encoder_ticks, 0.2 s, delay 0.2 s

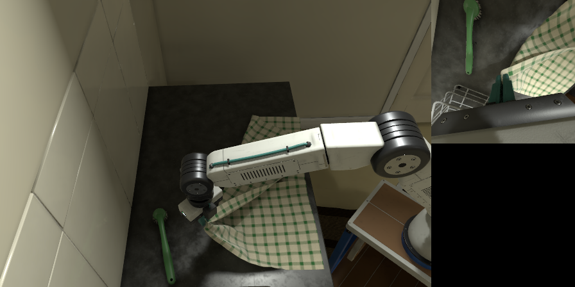R joints 46 36 73 0 72 -133, 724 -536 165, -1 0 -100, -100 6 1, 3. Camera 1033 -153 1096, -44 -46 -77, -69 72 -3
2570,2455,2874,2045,2870,540,3

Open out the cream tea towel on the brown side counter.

2568,2539,2797,2042,2857,356,0
